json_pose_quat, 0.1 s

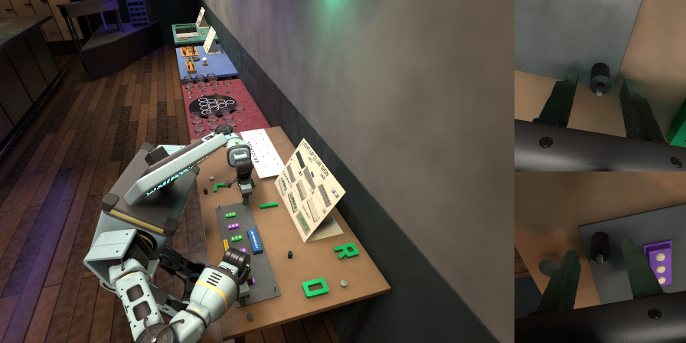R 424 -239 48, 1 0 -100, -35 94 -1, 42. L 383 256 42, -1 0 -100, -35 94 0, 41. Base. Camera 544 -743 1018, -8 78 -62, 100 8 -2
{"right": {"position": [0.424, -0.239, 0.048], "rotation": [0.003, -0.178, 0.984, -0.003], "gripper": 0.042}, "left": {"position": [0.383, 0.256, 0.042], "rotation": [0.004, 0.176, -0.984, 0.001], "gripper": 0.041}, "base": [0.000, 0.000, 0.000]}

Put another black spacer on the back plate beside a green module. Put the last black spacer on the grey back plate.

{"right": {"position": [0.433, -0.245, 0.078], "rotation": [0.003, -0.169, 0.986, -0.003]}, "left": {"position": [0.382, 0.255, 0.065], "rotation": [0.007, 0.174, -0.985, 0.002]}}
